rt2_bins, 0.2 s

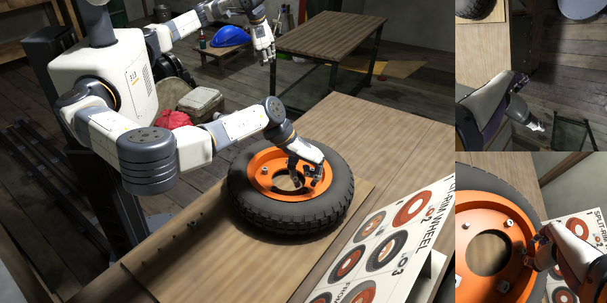R 618 -209 104, 2 -26 -97, 99 16 -2, 14, tips 14 26 124, 15 67 125, 7 44 70, -10 40 62, -22 40 56. L 461 407 226, 4 73 -69, -26 67 70, 96, tips 15 12 123, 21 -105 124, 4 -106 125, -13 -107 121, -28 -104 103. Base. Camera 543 -835 700, -15 77 -62, 99 14 -7

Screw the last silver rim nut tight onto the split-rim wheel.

0 117 125 148 130 130 135 219 128 128 128 128 128 128 128 128 129 128 128 130 128 127 130 128 128 128 128 128 128 0 128 128 128 128 128 128 128 128 128 128 128 128 128 128 128 128 128 128
